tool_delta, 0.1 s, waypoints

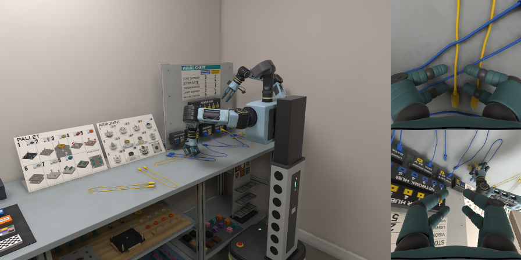R 204 250 1828, -58 81 7, -12 0 -99, 25, tips 19 -20 131, 19 20 131, -19 20 131, -19 -20 131. L -46 630 1686, -10 99 -8, -63 0 77, 24, tips 19 20 109, 19 -20 109, -19 -21 109, -19 20 109. Base. Camera 626, -1 25 97, 100 2 0

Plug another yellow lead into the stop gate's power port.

R500500500500501500501t500500500i500500500m500501500r500501500 L501500500500499500493t500495500i500505500m500505500r500495500 B500500500
